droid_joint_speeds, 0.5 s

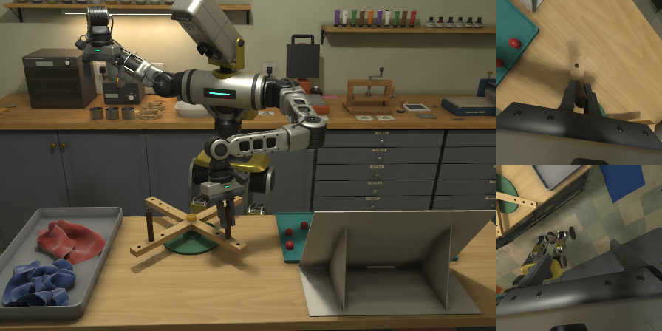R joints 15 112 27 115 -49 115 -143, 251 -353 408, 0 0 -100, 0 -100 0, 110. L joints 82 28 -86 83 -111 92 -78, 537 161 119, 17 18 -97, 73 -68 0, 15. Torso joints 470. Base. Camera 1553 485 761, -88 -23 -40, -26 97 1

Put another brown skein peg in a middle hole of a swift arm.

[0.00, 0.00, 0.00, 0.00, 0.00, 0.00, 0.00, 0.00, -0.02, 0.00, -0.01, -0.01, -0.01, -0.02, 0.00, 1.00, 0.000, 0.000, 0.000, 0.000]
